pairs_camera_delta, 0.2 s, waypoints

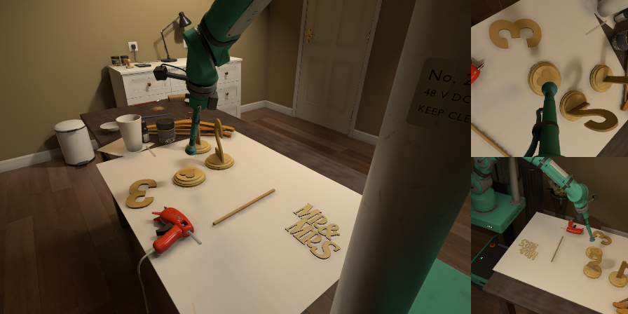R -127 -17 745, -23 67 71, -16 -74 65, 40. Camera 447, 0 -88 -47

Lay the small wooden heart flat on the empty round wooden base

position x=+7 y=-10 z=-16 rotation rx=+4.6 ry=-1.7 rz=+3.2
